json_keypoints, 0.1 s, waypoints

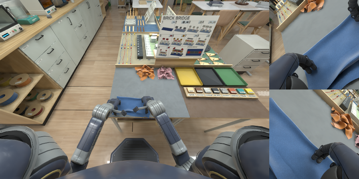R 398 -76 16, 0 1 -100, 99 15 0, 78, tips 15 -4 123, 23 89 126, 6 89 125, -10 40 66, -21 39 59. L 376 130 17, 0 0 -100, -99 15 0, 69, tips 15 -5 125, 24 -89 125, 6 -89 125, -10 -40 66, -21 -39 60. Base. Head 0 54. Camera 104 0 645, 58 0 -81, 0 -100 0
{"right": {"points": [397.4, -77.0, 135.8, 349.2, -83.8, 15.7, 445.8, -68.9, 15.9], "thumb": [15.1, -4.0, 122.8], "index": [23.4, 88.6, 125.5], "middle": [6.4, 88.9, 125.3], "ring": [-9.8, 40.2, 65.9], "little": [-21.2, 39.3, 59.5]}, "left": {"points": [376.2, 129.4, 137.0, 332.0, 136.6, 17.1, 420.2, 123.4, 16.9], "thumb": [15.1, -5.0, 124.6], "index": [23.7, -89.1, 125.1], "middle": [6.1, -89.3, 125.5], "ring": [-9.6, -40.3, 66.4], "little": [-21.3, -39.1, 60.0]}, "base": [0.0, 0.0, 0.000], "head": [0.001, 0.949]}

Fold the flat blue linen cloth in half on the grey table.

{"right": {"points": [396.6, -78.1, 136.1, 364.3, -82.5, 16.1, 428.8, -72.5, 16.1], "thumb": [15.5, 18.1, 125.0], "index": [23.4, 79.1, 125.5], "middle": [6.4, 77.6, 124.2], "ring": [-9.8, 40.2, 63.5], "little": [-21.2, 39.3, 57.5]}, "left": {"points": [375.1, 129.4, 136.9, 331.2, 136.4, 16.7, 420.2, 123.1, 17.1], "thumb": [15.2, -4.5, 124.6], "index": [23.7, -89.5, 125.1], "middle": [6.0, -89.2, 125.4], "ring": [-9.6, -40.6, 65.5], "little": [-21.2, -39.3, 59.8]}, "base": [0.0, 0.6, 0.000], "head": [0.007, 0.948]}
